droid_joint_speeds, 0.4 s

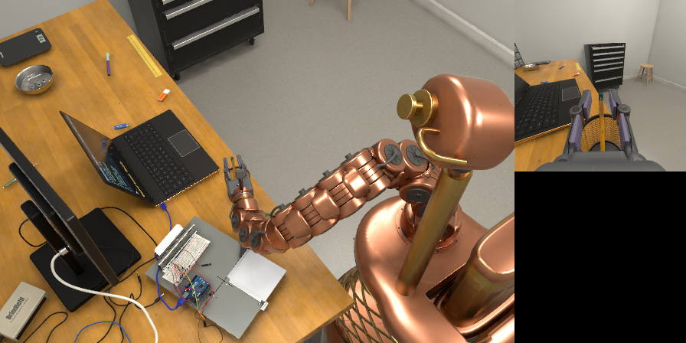R joints -42 19 -29 23 -56 24 -26, 546 345 141, 94 -34 -1, -34 -94 -1, 30. Torso joints 580. Camera -317 737 1356, 52 -29 -80, -55 -83 -6

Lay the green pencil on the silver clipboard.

[-0.22, -0.06, 0.08, 0.02, 0.17, 0.00, -0.10, 0.69, 0.000]
